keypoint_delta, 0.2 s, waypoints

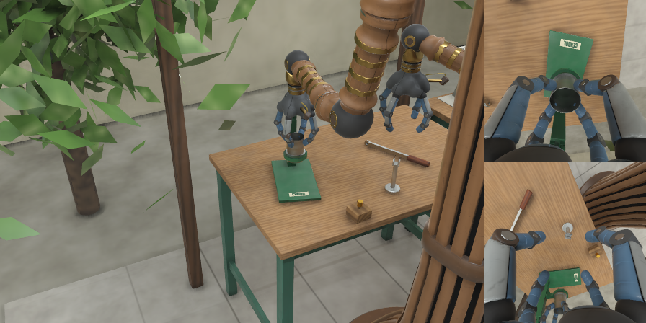R 503 796 1474, 0 100 0, -78 0 -63, 109, tips 0 -64 179, 65 0 179, 0 64 179, -64 0 179. L 154 886 1536, 0 100 0, -52 0 -85, 54, tips 0 36 178, 36 0 179, 0 -37 179, -37 1 179. Base. Camera 1854, -2 54 84, 100 4 0

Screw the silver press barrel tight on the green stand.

R500507499480500471520500526t500518500i481500500m500482500r517500500 L500501500498499497503499504t500502500i502500500m500497500r497500500 B500500500
